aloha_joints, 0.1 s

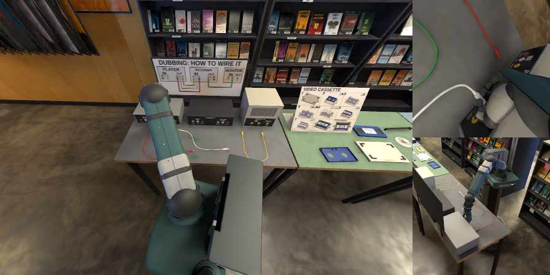R joints 54 52 79 37 -73, 400 -509 33, -46 -35 -82, 83 17 -54, 1, tips 18 34 106, 19 56 108, 6 45 63. Torso joints 665. Base. Head -75 52. Camera -40 100 750, 17 -60 -78, -96 -27 0
[0.936, 0.904, 1.372, 0.647, -1.281, 0.01, 0.018, 0.034, 0.106, 0.019, 0.056, 0.108, 0.006, 0.045, 0.063, 0.665, 0.000, 0.000, 0.000, -1.302, 0.899]

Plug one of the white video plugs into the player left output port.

[0.936, 0.887, 1.408, 0.593, -1.290, 0.00, 0.018, 0.040, 0.103, 0.020, 0.048, 0.104, 0.006, 0.045, 0.063, 0.665, 0.000, 0.000, 0.000, -1.299, 0.899]
